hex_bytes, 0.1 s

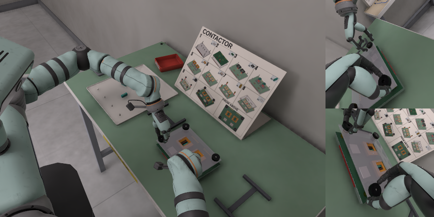R 89 729 440, 0 100 0, 48 0 88, 21, tips 13 16 104, 13 63 105, 5 36 62. L -4 726 581, -1 100 1, -61 -1 79, 12, tips 12 -22 104, 13 -55 105, 5 -37 53. Base. Camera 1647, 0 70 71, 100 0 0

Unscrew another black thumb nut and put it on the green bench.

800800800800800800BC280080080080080080080080080080080080080F80D63DFFF800800800800800800800800800800800800
